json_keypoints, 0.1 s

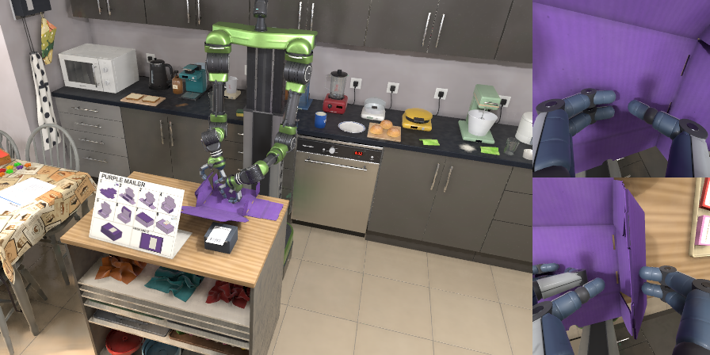R 504 -108 98, 21 -26 -94, 0 -96 26, 43, tips 0 -29 130, 12 30 131, -12 33 131. L 509 -14 10, 1 -34 -94, 0 -94 34, 15, tips 0 17 130, 12 -15 130, -12 -15 131. Base. Camera 2192 637 1249, -82 -22 -52, -28 96 4
{"right": {"points": [479.5, -77.4, 211.5, 504.2, -77.8, 89.9, 504.5, -138.9, 106.7], "thumb": [0.0, -29.1, 129.9], "index": [11.5, 29.9, 130.6], "middle": [-11.5, 32.9, 130.5]}, "left": {"points": [508.1, 26.9, 122.3, 508.9, -30.9, 15.6, 508.7, 2.3, 3.5], "thumb": [0.0, 17.1, 129.5], "index": [11.5, -15.3, 130.2], "middle": [-11.5, -15.3, 130.6]}, "base": [0.0, 0.0, 0.000]}

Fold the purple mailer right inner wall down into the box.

{"right": {"points": [481.0, -77.3, 210.6, 505.6, -76.1, 88.5, 505.9, -140.5, 106.2], "thumb": [0.0, -30.7, 129.7], "index": [11.5, 36.6, 129.7], "middle": [-11.5, 29.3, 130.5]}, "left": {"points": [506.6, 29.8, 106.7, 506.3, -34.0, 3.1, 506.2, 3.9, -12.2], "thumb": [0.0, 16.8, 130.1], "index": [11.5, -22.3, 133.0], "middle": [-11.5, -19.5, 133.9]}}
